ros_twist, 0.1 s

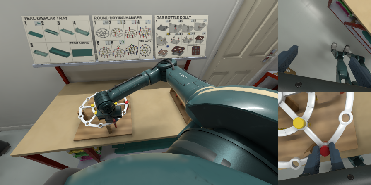R 419 -114 941, 19 -11 -98, -51 -86 0, 20. L 405 398 1161, 0 0 -100, 0 -100 0, 110. Base. Head -37 42. Camera 95 -51 1412, 59 -45 -66, -61 -79 0

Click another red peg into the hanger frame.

right_twist: {linear: {x: -0.001, y: -0.002, z: 0.011}, angular: {x: 0.00, y: 0.00, z: 0.00}}
right_gripper: {position: 0.000}
left_twist: {linear: {x: 0.000, y: 0.000, z: 0.000}, angular: {x: 0.00, y: 0.00, z: 0.00}}
left_gripper: {position: 0.110}
cmd_vel: {linear: {x: 0.000, y: 0.000}, angular: {z: 0.00}}
head: {pan: 0.00, tilt: 0.00}
